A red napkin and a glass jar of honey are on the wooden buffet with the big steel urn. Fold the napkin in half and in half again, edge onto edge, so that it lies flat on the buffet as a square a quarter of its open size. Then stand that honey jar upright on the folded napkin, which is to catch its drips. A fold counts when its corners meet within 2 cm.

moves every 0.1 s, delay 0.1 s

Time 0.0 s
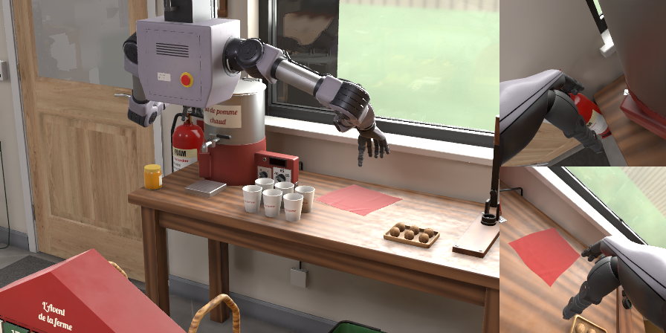C518 R600701879500600500552500585096t515488623i526605624m505606625r484606622l460602603e570626782 L437702999500600500448500415096t515512623i526395624m505394625r484394622l460398603e398673939

hold
B497499500
B489497500
B478495500
B466493500
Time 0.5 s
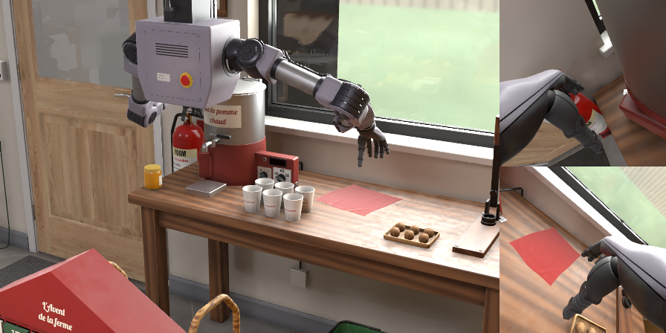C518 R599701876500600500552500585096t515488623i526605624m505606625r484606622l460602603e569626778 L436701999500600500448500415096t515512623i526395624m505394625r484394622l460398603e397673935

B456490500
B447488499
B440486499
B435485499
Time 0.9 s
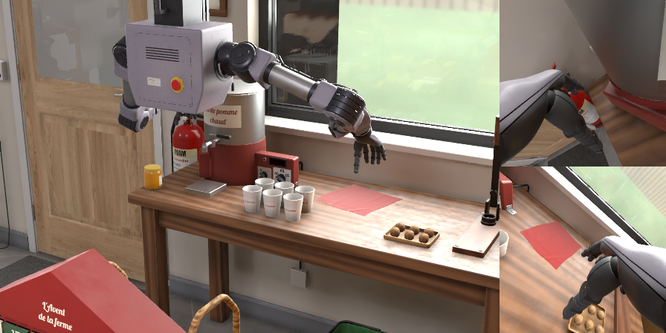C518 R592701855500600500552500585096t515488623i526605624m505606625r484606622l460602603e562626758 L429701999500600500448500415096t515512623i526395624m505394625r484394622l460398603e390673916

B432484500
B432484500
B433484500
B435485500
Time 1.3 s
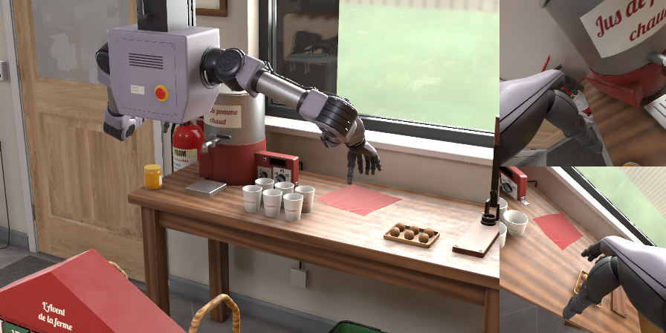C518 R583701827500600500552500585096t515488623i526605624m505606625r484606622l460602603e553626730 L420701982500600500448500415096t515512623i526395624m505394625r484394622l460398603e381673888

B440487499
B447488499
B456490500
B465492500
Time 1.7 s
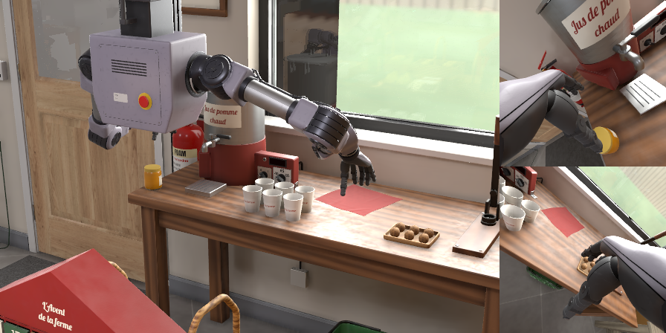C518 R575701803500600500553500585096t515488623i526605624m505606625r484606622l460602603e545626708 L412702958500600500448500415096t515512623i526395624m505394625r484394622l460398603e374673866

B476494500
B488497500
hold
hold
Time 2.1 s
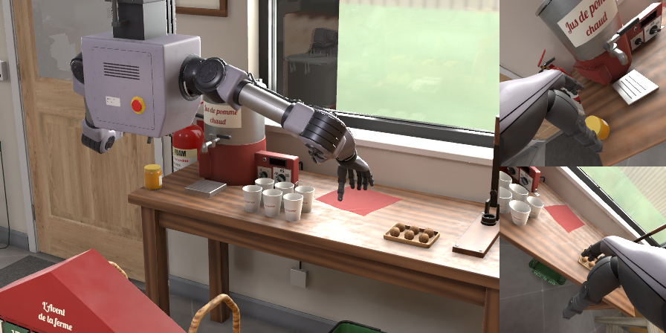C518 R574701799500600500553500585096t515488623i526605624m505606625r484606622l460602603e543626702 L411702954500600500448500415096t515512623i526395624m505394625r484394622l460398603e372673860

hold
hold
hold
hold
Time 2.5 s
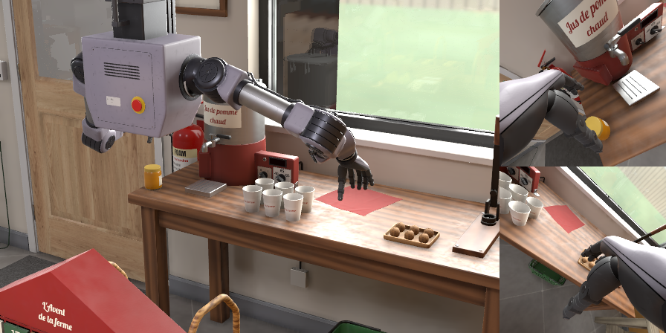C518 R574701799500600500553500585096t515488623i526605624m505606625r484606622l460602603e543626702 L411702954500600500448500415096t515512623i526395624m505394625r484394622l460398603e372673860

R497502507501499500500t500501501i500499501m500498500r500498500l500499501 L507499493
R491505516501497501500t500505501i500498501m500499500r500495500l501497502 L514497486
R480510528502495503500t500502501m500498500r500498500l500499501 L520496478
R476511536502493502500t500503501i500496501m500496500r500497500l501498501 L526495473
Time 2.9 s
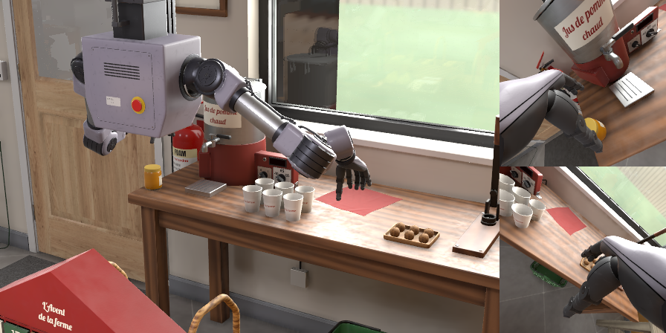C518 R570703805498600502550499587096t515491624i526603625m505605625r484602622l461600604e532651705 L415700949500600500448500415096t515512623i526395624m505394625r484394622l460398603e375676857

R473512543503492503500t500504500i500495500m500495500r500495500l501497502 L533496468
R473512544503492503500t500506500m500495500l501498501 L534496467
R473512544503492503500t500505500i500496500m500495500r500495500l500498501 L535498468
R473513544503492503500t500505500i500495500m500495500r500495500l501497501 L536502469t500499500i500501500m500501500r500501500
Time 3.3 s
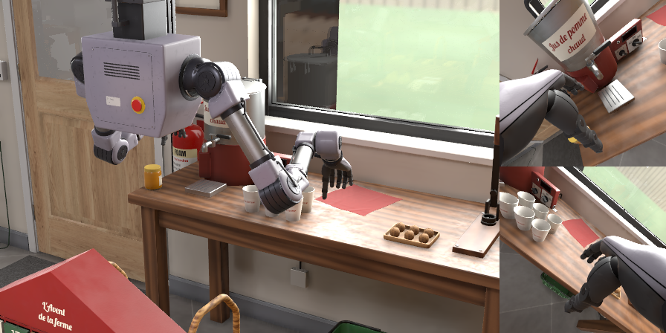C518 R557709825493600506538497593085t515497624i525597626m505598625r485597622l462596606e513678729 L431699934500600500448500415096t515512623i526395624m505394625r484394622l460398603e387682847

R473513544504492503500t500506500m500495500r500495500l501495502 L535507471499503499500m500501500r500503500l500502501
R473513544504492503500i500496500m500495500r500495500l501495502 L535511474499506497500t500491502i500504501m500503500r501506500l501505502
R472513543503492503500t500505500i500496500m500495500r500495500l501496501 L533514478498509495500t500495501i500504501m500502500r500501500l500501501
R472513544503492503500t500505500i500496500m500495500r500495500l501497501 L533517480497512493500t500493501i499507501m500505500r500503500l500501501
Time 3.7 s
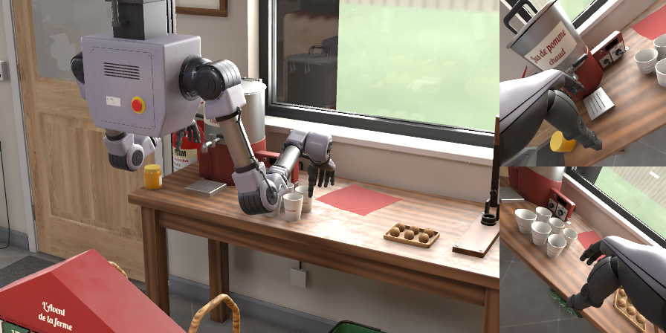C518 R547714842488599509528494596074t515503624i525592626m505593625r485591622l463589609e500686751 L444703924504600499442501419094t515506624i526398625m505396625r484398622l461402605e400684836

R473513543504492503500t500505500i500496500m500495500r500495500l501496500 L532520483498514492500t500495500i499509500m500507500r500505500l501503502
R473513544504492503500t500505500i500495500m500495500r500495500l501498499 L533524483498515492500t500495500i499510500m500510500r501509500l501507503
R473513544503492502500t500505500m500495500r500495500 L534527484498515492500t500494500i499510500m500511500r501510500l502508503
R473512544503493502500t500505500i500495500m500495500r500495500l500499499 L534527486497515491500t500492500i499509500m500511500r501511500l502508503
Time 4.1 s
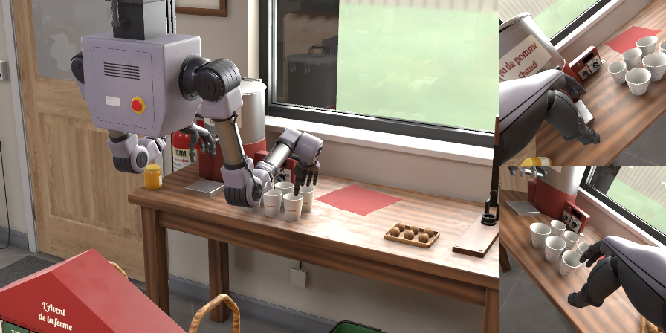C518 R536719860483598512517491598063t515509624i524586626m505586625r486585622l464583610e491687769 L458712917513599494427506432077t515500625i524410626m505407625r485406622l462407607e403684833

R474512542504493503500t500505500i500496500m500495500r500495500l500498499 L533527487498514491500t500490500i499510500m500511500r501511500l502508502
R476512538503493503500t500504500i500496500m500495500r500495500l501495500 L530525488498513492500t500489500i499509500m500511500r501511500l502509501
R481510531503494502500t500504500i500495500m500495500r500495500l501495500 L526521489498511493500t500489500i500504500m500510500r501510500l502510500
R486506523502496501500t500504500i500495500m500495500l501496500 L519516493499508495500t500497500i500504500m500505500r500505500l501504500
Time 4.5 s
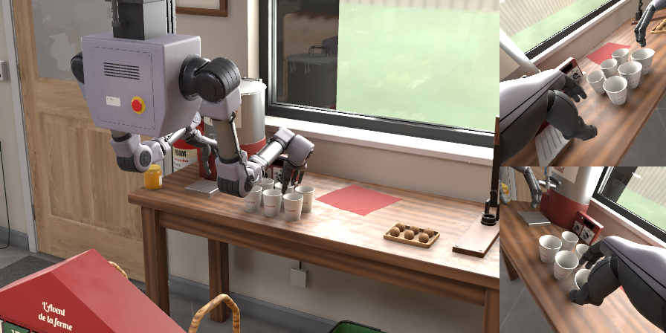C518 R526724877478596515507487599050t516515624i523580626m505580625r486578622l465578609e486683782 L472723911523597487415513448050t515486625i523421626m505421625r486421622l465420609e406683833

R492503512i500495500m500496500 L511509496499504497500t500497500i500503500m500503500r500503500l501504500
R497501504t500508499i500496499l500499500 Lt500502500i500501500m500501500
Rt499499500i500499500 Lt500493499i500504499m500503499
Rt499499500 Lt500499500i500501500m500501500r500501500
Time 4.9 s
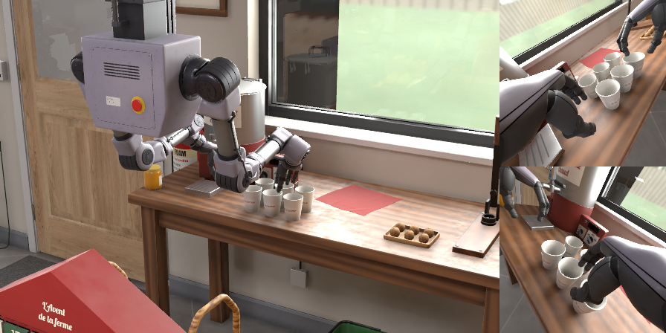C518 R524725879477596515507486599041t515520624i523576625m505576625r487577622l466577609e486683785 L474725910524596486415514450047t515485625i523423625m505423625r487423622l466423609e406682834

Lt500497500i500502500m500501500
Li500499500m500499500
Ri500499500 B502500500
B507498497
B517496493
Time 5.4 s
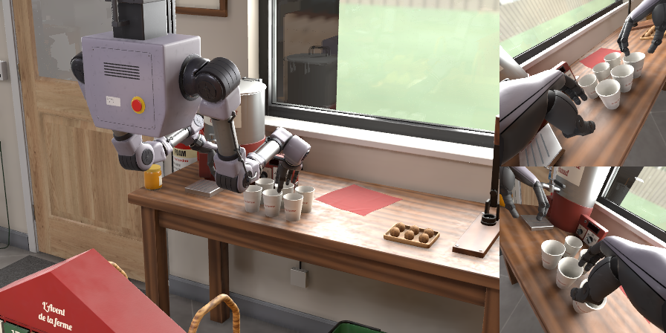C518 R524725879477596515507486599045t515517624i523577626m505576625r487577622l466577609e486683785 L474725910524596486415514450044t515483625i523424625m505423625r487423622l466423609e407683835

B528492489
R502499502 B539489484
B548486480
B556485477
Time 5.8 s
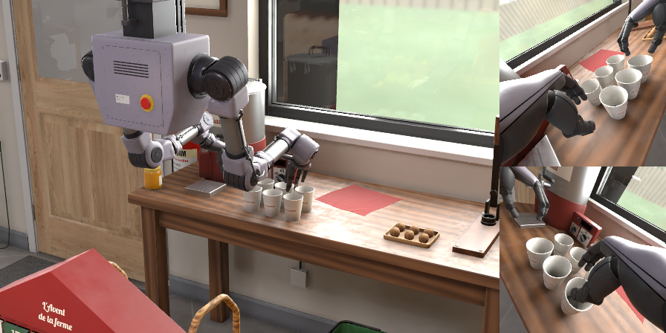C518 R537725884478596516510486599044t515517624i523576626m505576625r487577622l466577609e498683793 L488725917523596485413514453044t515483625i523424625m505423625r487423622l466423609e421683846

B562483476
B566481474
B568480473
L501500499 B568481472
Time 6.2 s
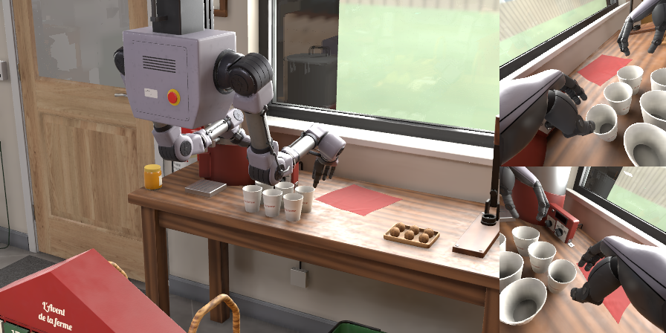C518 R565725894479596517517486597044t515517624i523576626m505576625r487577622l466577609e520683806 L518725930522596483410514459044t515483625i523424625m505423625r487423622l466423609e447682864

B567481473
B563482475
B558483476
B551486479
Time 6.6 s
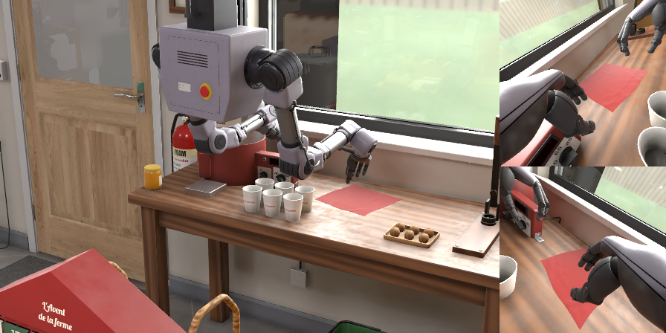C518 R595725901480596519525486596044t515517624i523576626m505576625r487577622l466577609e542683816 L551725941521596482407514466044t515482625i523424625m505423625r487423622l466423609e474683880

B543488482
B533491487
B522494491
B511497496
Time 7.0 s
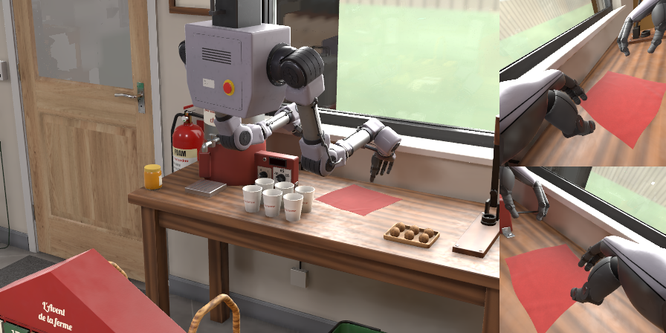C518 R614724905481596520529486595044t515517624i523576626m505576625r487577622l466577609e555683822 L572724947520596481405514471044t515482625i523424625m505423625r487423622l466423609e489683888

hold
hold
hold
hold
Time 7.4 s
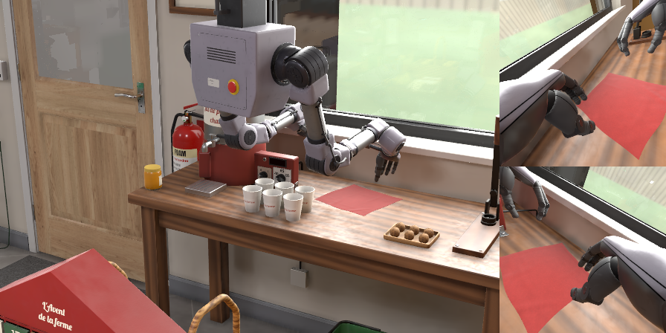C518 R615725905481596520530486595044t515517624i523576626m505576625r487577622l466577609e556683822 L573725947520596481405514471044t515482625i523424625m505423625r487423622l466423609e490683888

hold
hold
R501513504499502500500i500501500m500501500l500501500 L507512499500499501500t500501500i500499500r500499500l500499500
R503527509498504500500t500496500i500504500m500504500r500503500l499504500 L515526499500497502500t500504500i500496500m500496500r500496500l499496500
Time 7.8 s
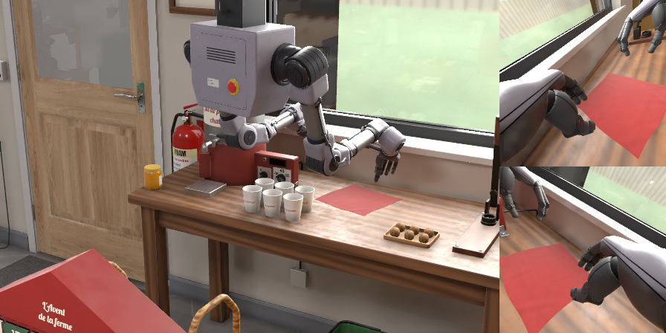C518 R615726905482596519530487594044t515517624i523576626m505576625r487577622l466577609e556682823 L574726947519596481405513471044t515483625i523424625m505423625r487423622l466423609e491682888

R504540514497505501500 L523539498500496503500
R505545516496506501500r500503500 L527544498500495504500
R504543514496506500500 L525542498500495504500
R503536511497506499500 L521537498501495503500
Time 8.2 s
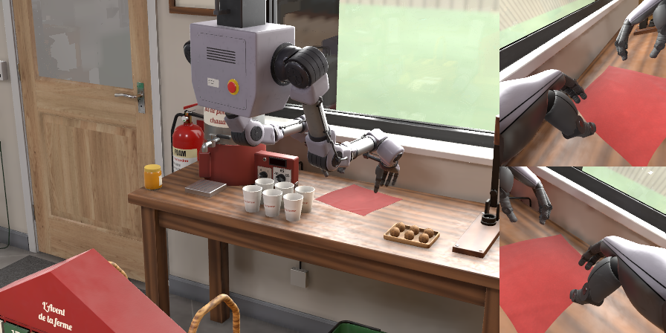C518 R617744911481597516538492592052t515513624i523580626m505580625r486580622l465581609e560678829 L584743946516597481407508465051t515486624i523420625m505419625r486420622l465419609e501677892

R501529507496506498500 L513530498502494504500
R500522504495506498500 L507524499502494505500
R499516502 L503517499502496504500
R499512500499502499500 L501513500
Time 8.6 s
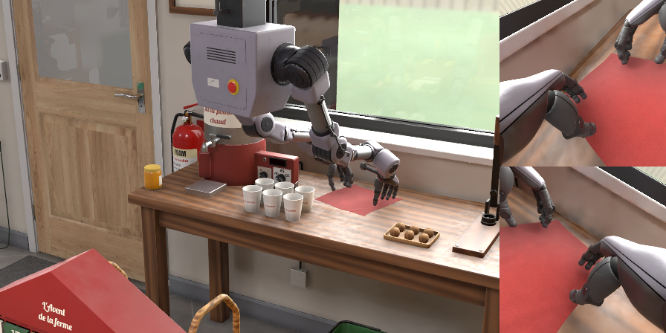C518 R618753913484598512544497590052t515513624i523580626m505580625r486580622l465581609e562675835 L587753946511598483409504459052t515486624i523420625m505419625r486419622l465419609e508671895

R500507499
L498505499500499500500
Rt499503501r500501500 Lt499498500
Lt498498500
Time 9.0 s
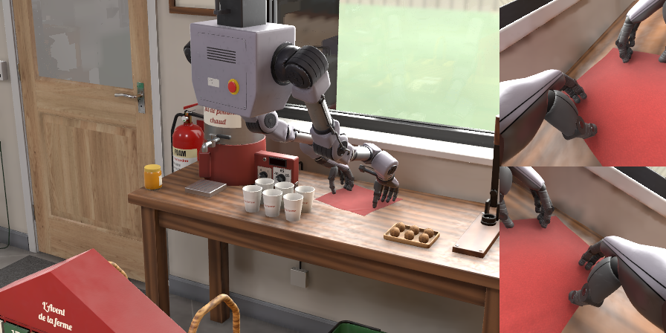C518 R618754913485598512545496589054t516511624i523580626m505579625r486580622l465581609e563674835 L588754946511598484410503457054t516488624i523420625m505419625r486419622l465419609e509670895

Rt499504500i500498500m500499501r500499500l500498500 Lt499496500i500501500m500501500r500502500l500501500
R497505497500500500500t499505499m500499500r500496500l501496500 L496504497t499495500i500502500r500504500l501504500
R497505496t500516498i499493499m500497500r501494500l501494500 L495504497t500484499i499507500m500503500r501506500l501506500
R496504494t501528495i499486498m500492499r501494500l501495500 L495504497t501471494i499513498m500507499
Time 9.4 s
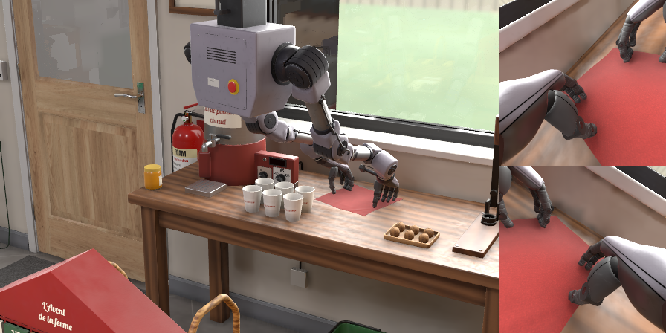C518 R618754913485598511545497589050t516514624i523578626m505580625r486578622l465578609e562674835 L587754946511598484410503457051t516487624i523421625m505420625r486421622l465421609e508671895

R496504494t503537489i498480496m500488498r500495500l501496500 L495504497500500499500t502461488i498519496m500511498r500505500l501504500
R496504494t502529490i499483496m500487498r501493500l501495500 L494504496500500499500t502470489i499518496m500512498r501507500l501505500
R496504494500500501500t501512496i499490498m500490499r501490500l502492500 L494504496t501489497i499510498m500509499r501510500l502508500
R495504494t499496503i500498500r501488500l502491500 L494503496t498526509i501489503m500499502r500505500l500502500
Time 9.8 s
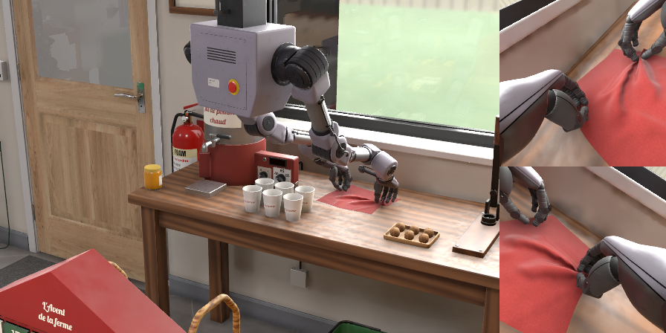C518 R618754912486598512545496589000t517549616i522560622m505567623r487573622l467572609e561676834 L587755946512598485410505457000t517450615i522441622m505432623r487426622l467428609e506673893

R495504494500500501500t499491505i500499501m500497501r501490500l502492500 L494503496499500500500i501488503r500503500
Rt499490505r501491500l501494500
Rt499491504i500502502r501493500l501496500
Rt499493503m500500501l501497500 Lt499504501m500499501
